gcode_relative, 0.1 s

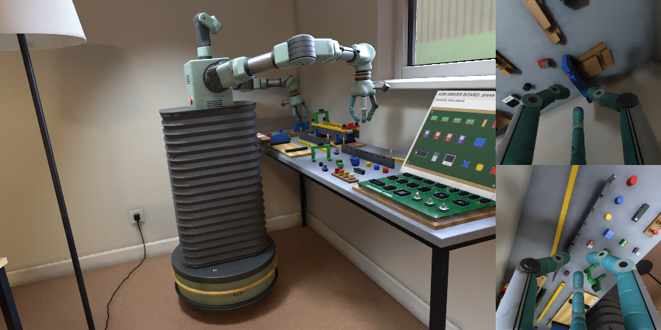R 553 -440 900, 0 0 -100, -100 0 0, 30, tips 0 -23 146, 20 11 146, -20 11 146. L 660 396 823, 24 0 -97, 0 100 0, 31, tips 0 24 146, 20 -12 146, -20 -12 146. Base. Camera -242 -1632 1093, 24 94 -24, 96 -27 -10

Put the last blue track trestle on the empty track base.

T1 G91 G1 X0.0 Y0.0 Z0.0 A0.0 B0.0 C0.0 S29.7
T2 G91 G1 X0.0 Y0.0 Z0.0 A0.0 B0.0 C0.0 S31.4
